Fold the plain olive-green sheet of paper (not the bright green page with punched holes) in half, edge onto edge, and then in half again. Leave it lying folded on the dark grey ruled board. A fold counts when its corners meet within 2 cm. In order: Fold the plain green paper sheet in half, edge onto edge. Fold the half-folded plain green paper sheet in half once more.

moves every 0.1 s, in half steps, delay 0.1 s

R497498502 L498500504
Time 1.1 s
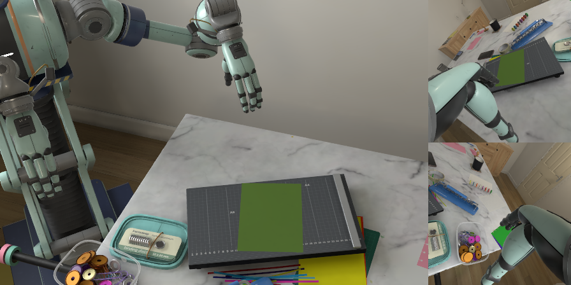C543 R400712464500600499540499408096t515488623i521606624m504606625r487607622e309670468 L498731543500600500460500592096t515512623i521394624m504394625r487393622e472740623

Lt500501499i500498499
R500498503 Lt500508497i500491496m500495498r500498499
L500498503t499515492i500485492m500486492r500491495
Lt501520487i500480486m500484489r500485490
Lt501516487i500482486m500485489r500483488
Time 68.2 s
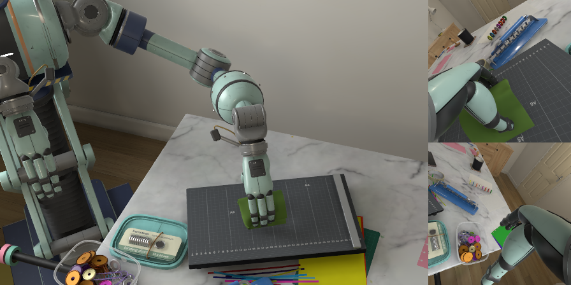C543 R400713464500600499540499408096t515488623i521606624m504606625r487607622e308670468 L504768481500600500485500599065t516491625i521413626m504410625r487412622e479737583

Lt500494500i500506500m500504501r500505500
Lt500494500i500506500m500505500r500506500
Lt500493500i500505500m500505500r500505500
L499498506t500493499i500505499m500505499r500505500
Lt500493499i500505499m500505500r500505500
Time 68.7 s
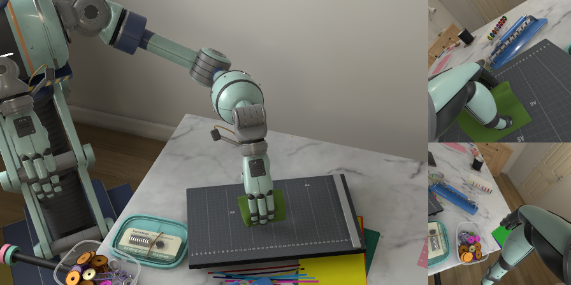C543 R400713464500600499540499408096t515488623i521606624m504606625r487607622e308670468 L504767481500600500485500599052t516485625i521420626m504416625r487419622e479737583

L499498506t500494499i500506500m500505500r500506500
Lt500494499i500505500m500504500r500506500
L499498506t500494500i500505500m500504500r500505500
Lt500494500i500505500m500504500r500505500
Lt500495500m500504500r500504500
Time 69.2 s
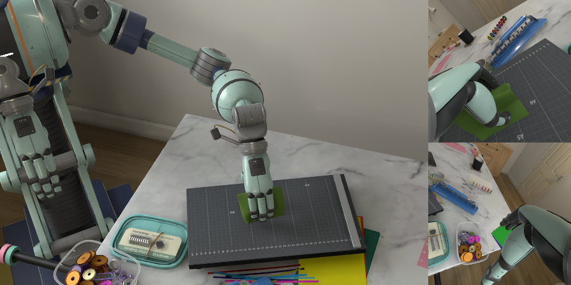C543 R400713464500600499540499408096t515488623i521606624m504606625r487607622e308670468 L504767481500600500485500599038t516478624i521427625m504424625r487427622e479737584

L498498504t500495499i500505499m500504500r500504500
Lt500494499i500505499m500504500r500504500
L499500506i500504499r500504500
Lt500496500i500503500m500503500r500503500
Lt500497500i500503500r500503500
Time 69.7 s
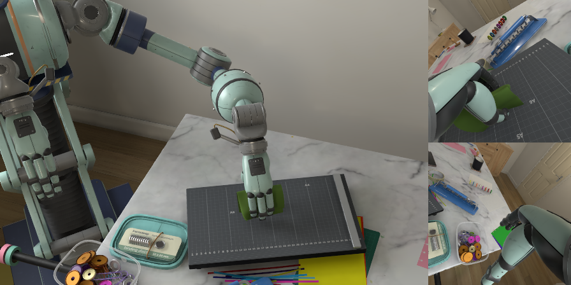C543 R400713464500600499540499408096t515488623i521606624m504606625r487607622e308670468 L504767482500600500485500599025t516472623i521433624m504429625r487433622e479737585

L498498504t499497500i500503500m500502500r500503500
Lt499496500i500504500m500503500r500503500
L499498506t500496499r500503500
Lt500496499i500504500m500503500r500503500
Lt500496499m500503499r500504499
L498498504i500503499
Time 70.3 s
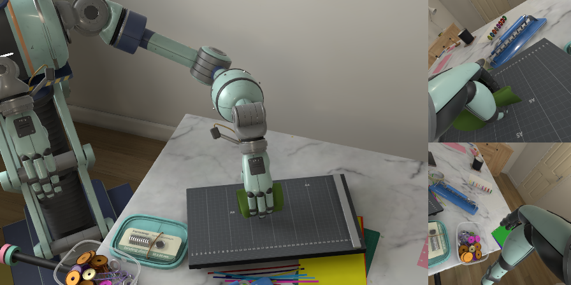C543 R400713464500600499540499408096t515488623i521606624m504606625r487607622e308670468 L504767482500600500485500599016t516467623i521437625m504434625r487437622e479737585

L499498506t500497500i500503499m500502500
L499498506r500502500
Lm500502500
L498498504t500498499i500502500r500502500
Lt500497499m500502500
L499498506i500502500r500502500
hold
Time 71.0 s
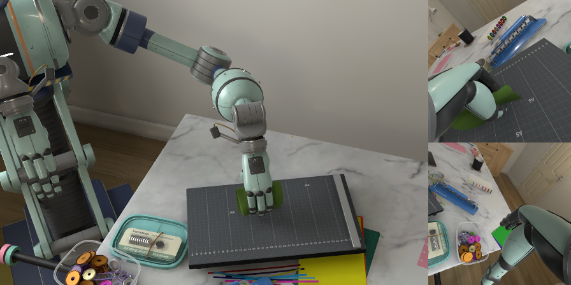C543 R400713464500600499540499408096t515488623i521606624m504606625r487607622e308670468 L504767483500600500485500599008t516463622i521441624m504438624r487441621e479736586

Li500502500m500501500
Lt500498500r500501500
Lm500501500
Li500502499r500501500
L498500504t499501500i500499500m500499500r500498500
L498502504t499504501i500497500r500496500
L500500503t499510502i500492501m500494501r500491500
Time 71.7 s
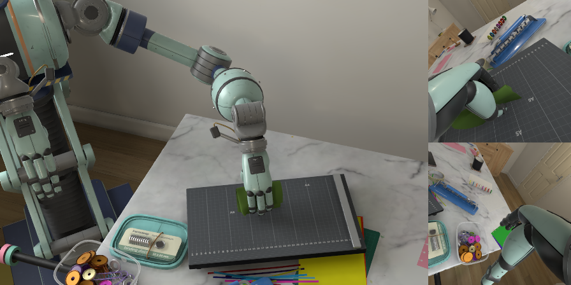C543 R400713464500600499540499408096t515488623i521606624m504606625r487607622e308670468 L504767483500600500485500599008t516463623i521441625m504439624r487442622e479736586

L500494503t499506502i500496501m500498501r500495500
L500492503t500508501i500494501m500495501r500494500
L500492503t500504500i500499500m500499500r501499500
L498492504t500506500i500496500m500496500r501496500
L498492504t500501500i500500499m500500499r500500499
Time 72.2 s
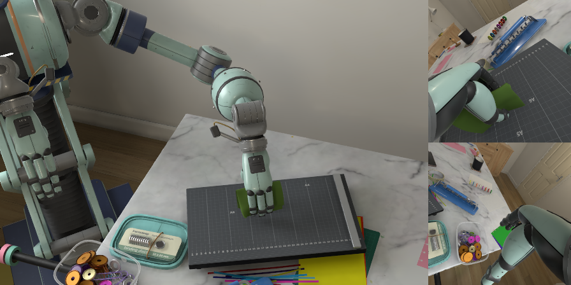C543 R400713464500600499540499408096t515488623i521606624m504606625r487607622e308670468 L504766483500600500485500599025t515474625i521434626m504434625r488433622e479736586

L500492503t500501500i500497500m500497500r500497500
L500492503t500499500i500499500m500499500r500499500
L498492504t500502499i500496500m500495500r500495500
L498492504t500506500i500493500m500493500r500493500
Lt500509500i500490500m500490500r500491500
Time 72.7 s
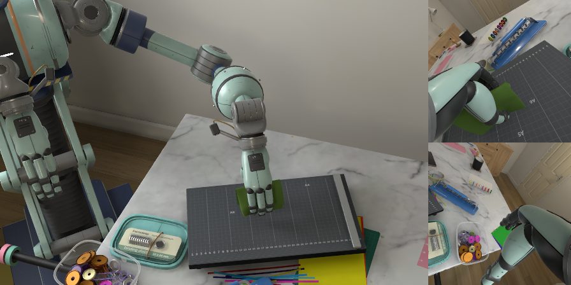C543 R400713464500600499540499408096t515488623i521606624m504606625r487607622e308670468 L504765483500600500485500599033t515477624i521430625m504430625r488429622e480736586

Lt500510500i500489500m500489500r500490500
L500498503t500511500i500490500m500489500r500489500
Lt500510500i500491500m500491500r500490500
Lm500494500r500494500
hold
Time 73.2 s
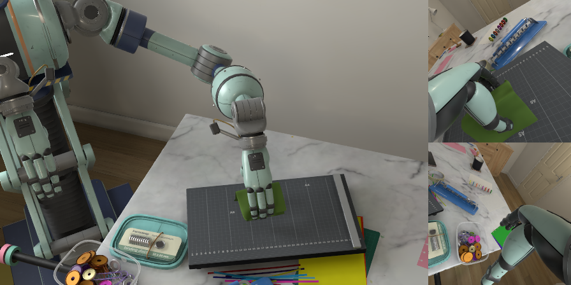C543 R400713464500600499540499408096t515488623i521606624m504606625r487607622e308670468 L504764483500600500485500599064t515493625i521413626m504413625r488412622e480736585

hold
hold
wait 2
L503508518500488500500t500501500i500499500m500499500r500499500
L507516530500478500500t500499500i500501500m500501500r500501500
L506512525500482500500t500498500
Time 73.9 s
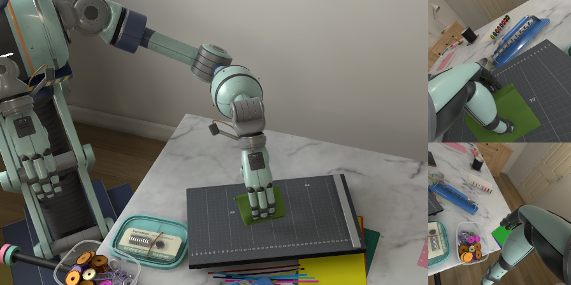C543 R400713464500600499540499408096t515488623i521606624m504606625r487607622e308670468 L505766485500600500479500598069t515495625i521412625m504411625r487411622e480736587

L501502512t501493500i500504500m500503500r500506500
Lt500499500i500501500m500501500r500501500
Lt500497500i500502500m500502500r500502500
Lt500495500i500504500m500503500r500504500
Lt500494500r500506500
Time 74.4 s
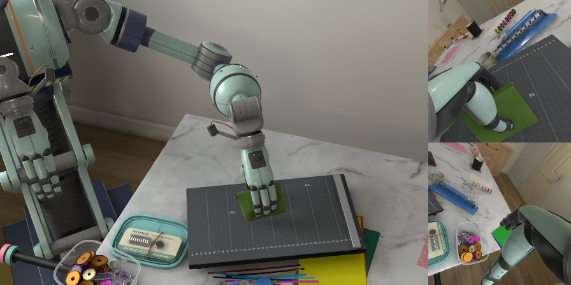C543 R400713464500600499540499408096t515488623i521606624m504606625r487607622e308670468 L505767486500600500474500597062t515491625i521415625m504414625r488415622e480736590

L500496503t500493500i500505500m500503500r500505500
L500496503t500494500i500505500m500504500r500505500
L498496504m500504500r500504500
L498496504i500504500m500504500r500505500
Lm500504500r500505500
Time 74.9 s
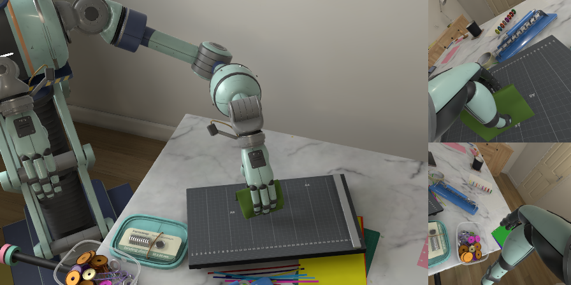C543 R400713464500600499540499408096t515488623i521606624m504606625r487607622e308670468 L505766486500600500474500597048t515483625i521421626m504420625r488423622e480736590

L500496503
L500496503m500501500r500501500
Lt500501500i500499500m500499500r500497500
Lt500500499i500501500m500501500
L498496504i500501500m500501500r500497500
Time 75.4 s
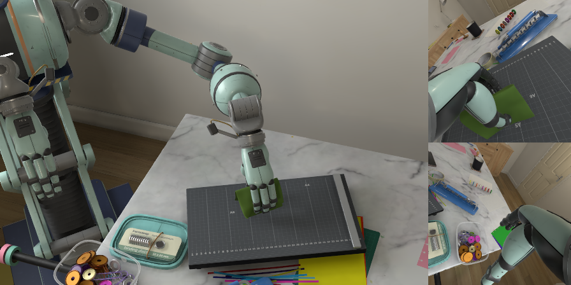C543 R400713464500600499540499408096t515488623i521606624m504606625r487607622e308670468 L505766486500600500474500597046t515483625i521423626m504422625r488425622e480736590

Lt500497500i500502500r500501500
L501496504r500503500
L501496504t500493500i500504500m500502500r500506500
Lt500491498i500506499m500503499
Lt500491498i500506499m500504499r500504500
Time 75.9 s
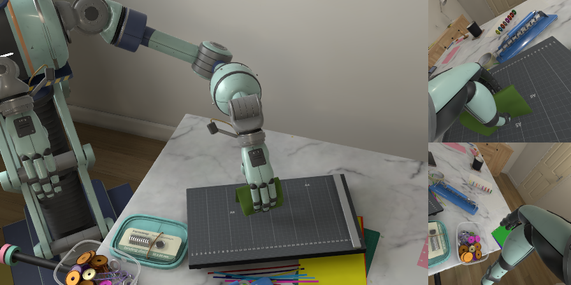C543 R400713464500600499540499408096t515488623i521606624m504606625r487607622e308670468 L505765487500600500474500597038t515479624i521426626m504425625r488428622e480736590

Li500505499m500504500r500503500
L500496503t500496500r500503500
Lm500502500
L498496504t500497500i500502500m500502500r500503500
Lt500497500i500503500m500503500
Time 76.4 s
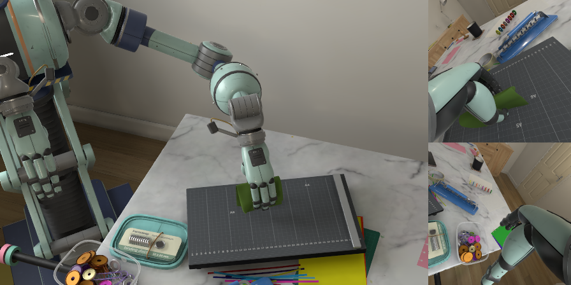C543 R400713464500600499540499408096t515488623i521606624m504606625r487607622e308670468 L505765486500600500474500597026t515471623i521432625m504429625r488432622e480735590

Lt500496500i500503500r500503500
L500498503i500503500m500503500r500503500
Lt500496499i500503499r500503500
Lt500496499i500504499m500503499r500503500
L500496500507500503500
L500496497514500505500
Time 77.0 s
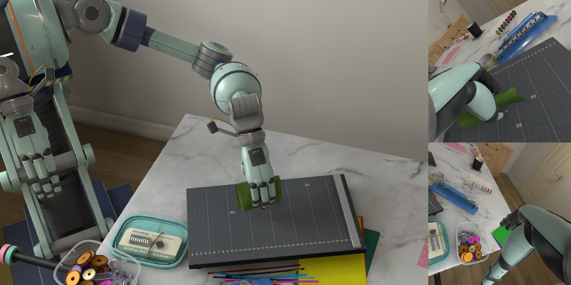C543 R400713464500600499540499408096t515488623i521606624m504606625r487607622e308670468 L505765487500600501474499597016t516466623i521436624m504434624r487437622e480735590

L499496496519500506500i500502500m500501500
L499498496523500505500r500501500
L501496494525500504500
L500498493526500506500t500497500i500502500r500502500
L500500493527500507500m500501501
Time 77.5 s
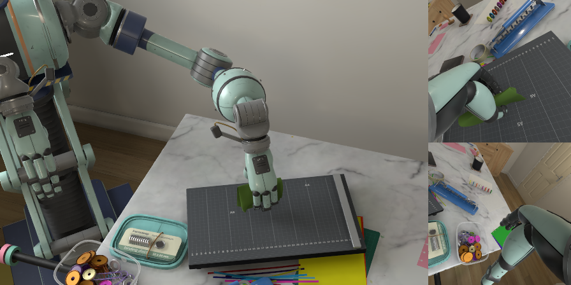C543 R400713464500600499540499408096t515488623i521606624m504606625r487607622e308670468 L506764485495598521475478594014t516466623i521438624m504436624r487438622e480732577

L501502494530500508500i500502500
L499504496530500508500t500497499i500503499m500502500r500502499
L498504497529500506500t500497499i500504499m500502499r500502499
L498506497526500506500
L496506498523500505500m500501500
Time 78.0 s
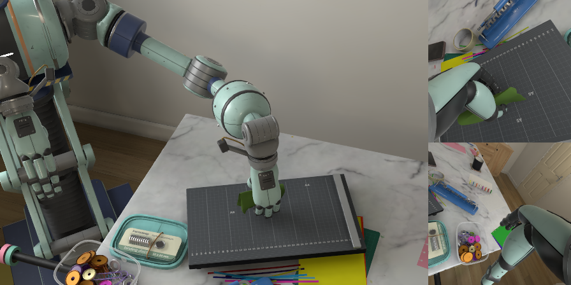C543 R400713464500600499540499408096t515488623i521606624m504606625r487607622e308670468 L506765484487587547477451584010t516463623i521439624m504438624r487441621e476726559

L496506501521500505500i500502500r500501500
L495504504515500504500
L496502505508500501500t500497500m500501500r500501500
L495500506i500503499r500502500
hold
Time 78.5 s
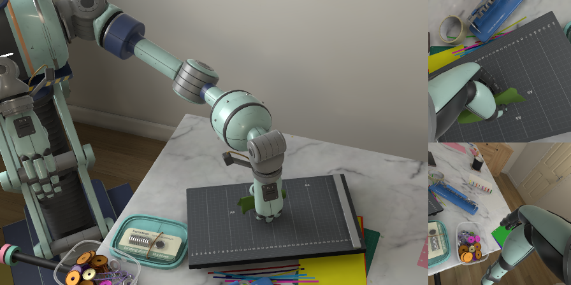C543 R400713464500600499540499408096t515488623i521606624m504606625r487607622e308670468 L506767483484578560480438576009t516463623i521440625m504439624r487441622e471719547

Lt500496499i500504499m500501500r500502500
hold
Lm500501500
Lm500501500r500502500
L494498505
Lm500501500
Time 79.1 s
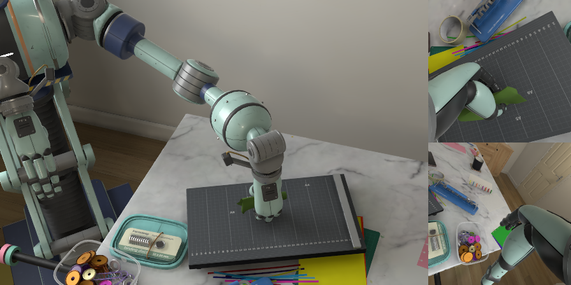C543 R400713464500600499540499408096t515488623i521606624m504606625r487607622e308670468 L506767483484579560479438576006t515462623i521441624m504440624r487443622e471719547

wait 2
Lt500498499r500500499
Lt500502500i500499500m500497500r500496500
Lt500508502i500495501m500495501r500492500
Lt500509502i500494501m500495501r500492500
Lt500507501
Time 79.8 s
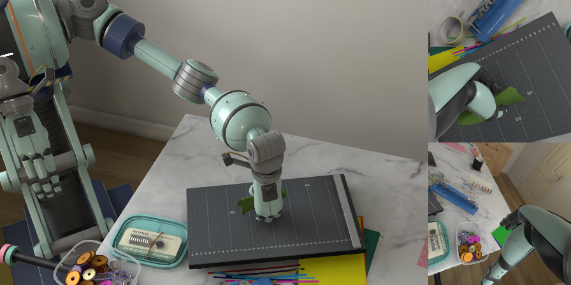C543 R400713464500600499540499408096t515488623i521606624m504606625r487607622e308670468 L506767483484579560479438576015t515467624i521438625m504437625r487438622e471719546

Lt500504500
Lt499502500
hold
L496500505494500499500
L497500500482500496500
L498500497474500494500t500499500
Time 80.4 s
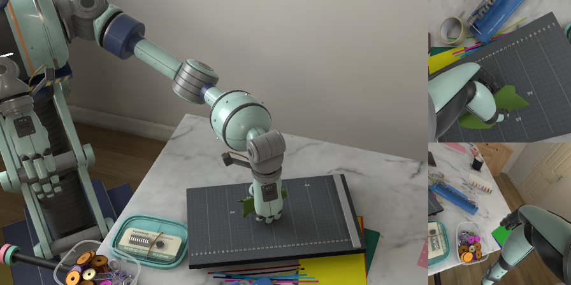C543 R400713464500600499540499408096t515488623i521606624m504606625r487607622e308670468 L506767483484580559479439577023t515474625i521435626m504435625r487435622e471720547

L500500497471500494500t500498499
L500500497471500494500m500499500r500499500
L499502496473500493500
L501502494471500494500t500503500i500497500m500496500r500496500
L503502493468498493500t500504500i500496500
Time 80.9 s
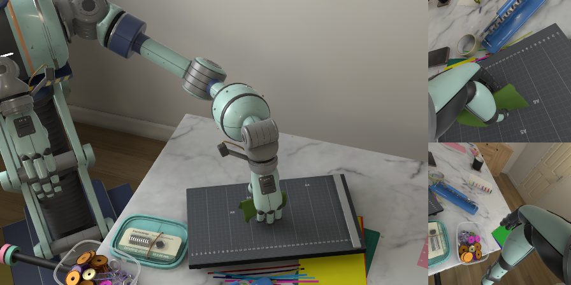C543 R400713464500600499540499408096t515488623i521606624m504606625r487607622e308670468 L507768480491593537476462589022t515472624i521435626m504435625r487434622e476728560

L503500493470498492500m500497500e504516522
L500500493475500493500t500505500i500495500m500495500r500495500
L501498492482500496500t500502500i500497500m500497500r500497500
L502500489485500496500t500505501i500495500m500495500r500495500
L502502489486500498500t500502501i500498500m500498500r500498500
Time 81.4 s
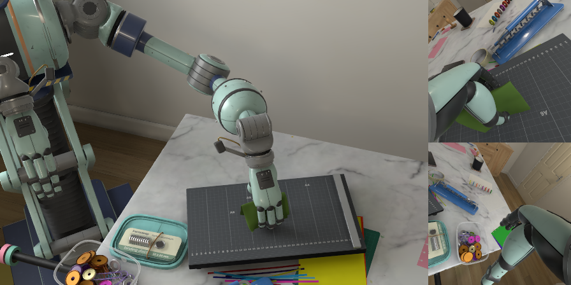C543 R400713464500600499540499408096t515488623i521606624m504606625r487607622e308670468 L508768476497599513474486596035t515478624i521428626m504428626r487428622e478733571

L501502492489500498500t501504500i500496500m500496500r500495500
L501500494493500497500t501501500i500499500m500499500r500498500
L499500496496500498500t501505500i500496500m500496500r500496500
L500498497t500508500i500493500m500493500r500493500
L500498500t500510499i500493500
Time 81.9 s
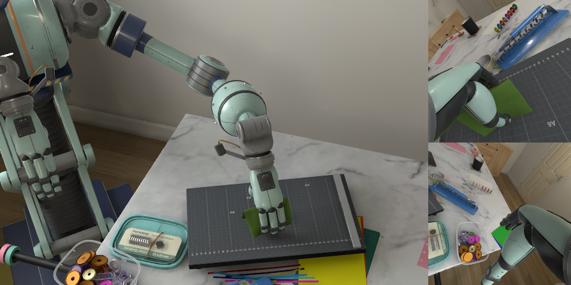C543 R400713464500600499540499408096t515488623i521606624m504606625r487607622e308670468 L509769473499600505474495596045t515483625i521424626m504424626r487423622e477735572

Lt500504500
hold
hold
Lt500499500
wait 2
L498498504
hold
L499498506
hold
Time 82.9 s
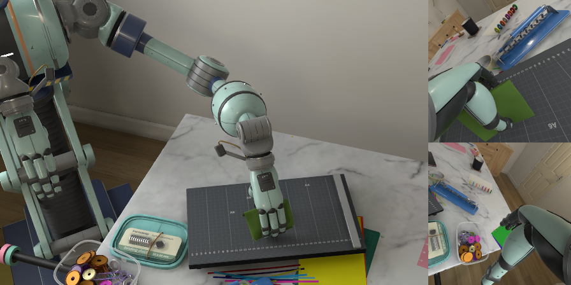C543 R400713464500600499540499408096t515488623i521606624m504606625r487607622e308670468 L509769472499600505474495596058t515490625i521417626m504417626r487417622e477735571

L498498504
hold
Lt500502500i500498500m500498500r500498500
L499494506497500500500t500504500i500496500m500495500r500496500
L497490507t500501500i500498500m500498500r500498500
L497486507494500499500t500504500i500496500m500496500r500496500
L497484507492500499500t500502500i500498500m500498500
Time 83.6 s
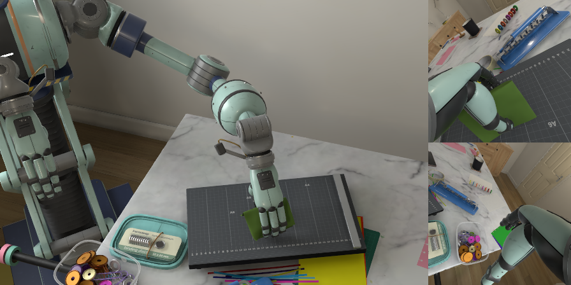C543 R400713464500600499540499408096t515488623i521606624m504606625r487607622e308670468 L509768473499600504474496597063t515492625i521414626m504414626r487414622e477735573

L499480506t500504500i500497500m500497500r501496500
L498478504t500500499i500500499m500500499r501500500
L500476503t500496500i500501500m500502500r500501500
L500478503t500499500i499500500m500501500r500501500
L500482503t500499500i500501500r500503500
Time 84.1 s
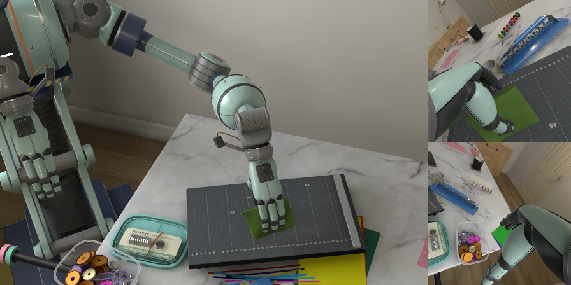C543 R400713464500600499540499408096t515488623i521606624m504606625r487607622e308670468 L509763473500600500474500597067t515494624i521412625m504412625r488411622e478734574

L498490504t500495500i500504500m500501500
Lt500499500i500501500r500501500
Lt500499500i500501500r500501500
Lt500499500i500502500m500502500r500502500
Li500501500m500501500r500503500
Lt500494500i500503500m500502500
Lt499500500i500501500m500501500
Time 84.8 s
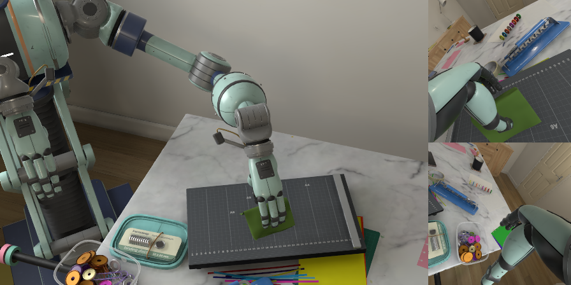C543 R400713464500600499540499408096t515488623i521606624m504606625r487607622e308670468 L509761473500600500474500597058t515489624i521416625m504415625r488416622e479733574

Lt500496500i500503500m500502500r500502500
L498496501t500501500i500501500r500501500
Lt500498500i500503500m500505500r500503500
Lt500498500i500502500m500501500r500503500
Lt500493500i500504500m500502500
Lt500499500i500502500m500502500
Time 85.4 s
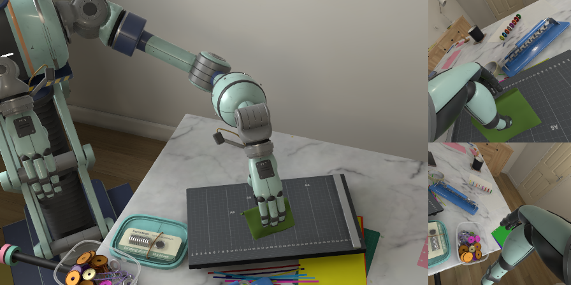C543 R400713464500600499540499408096t515488623i521606624m504606625r487607622e308670468 L509761473500600500474500597051t515486624i521420625m504418626r488420622e479733574

Lt500497500i500503500r500503500
Lt500501500i500501500r500502500
Lt500498500i500503500m500504500r500504500
Li500502500m500501500
Lt500493499i500504499m500502499
Lt500499500i500501500m500503500
Lt500497500i500502500m500502500r500503500
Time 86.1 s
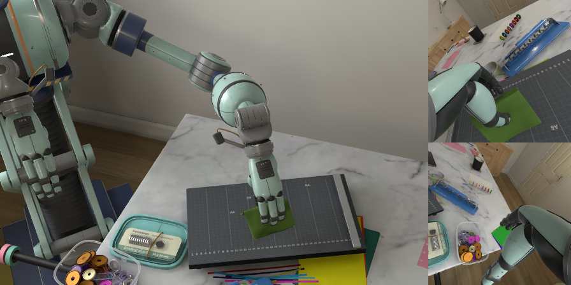C543 R400713464500600499540499408096t515488623i521606624m504606625r487607622e308670468 L509761473500600500474500597040t515479624i521426625m504423625r488424622e479733574

Lt500501500i500500501r500502500
L498496504t500499500i500502500m500503500r500502500
Lt500497500m500502500
Lt499500500
Lt500499500i500502500m500501500r500502500
Lt500495499i500505499m500502499
Lt500499500i500502500m500503500
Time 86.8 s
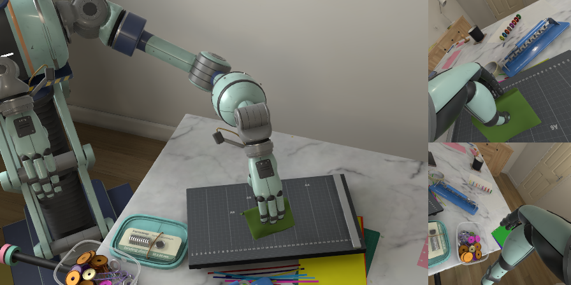C543 R400713464500600499540499408096t515488623i521606624m504606625r487607622e308670468 L509761473500600500474500597035t515478624i521428625m504427625r488428622e479733574

Lt500497500i500501500m500501500r500504500
Lt500494499i500503500m500502500r500505500
Lt501492499r500505500
Li500504500m500503500
Lt500495499i500504499r500503500
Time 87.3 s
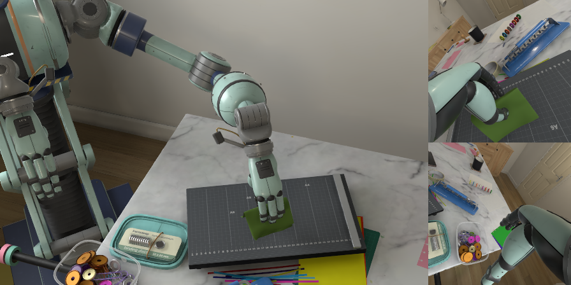C543 R400713464500600499540499408096t515488623i521606624m504606625r487607622e308670468 L509761473500600500474500597023t516470623i521433625m504430625r488434622e479733574

Lt500496499m500503500r500503500
L500496503t500496499i500504499
Lr500502500
L498496504m500502500
L498494504t500497500r500502500
Li500503500
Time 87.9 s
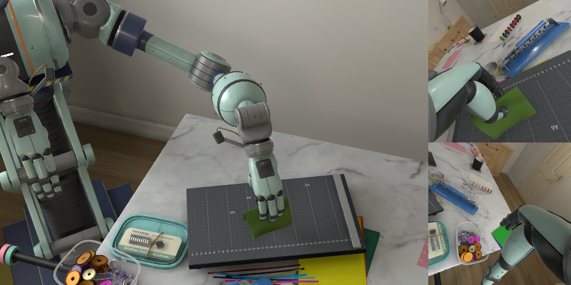C543 R400713464500600499540499408096t515488623i521606624m504606625r487607622e308670468 L509760473500600500474500597017t516467623i521436624m504434625r488437622e479733574

L500494503m500501500
Lt500497499i500504499m500502499r500502499
L498496504t500496499
Lr500502500
hold
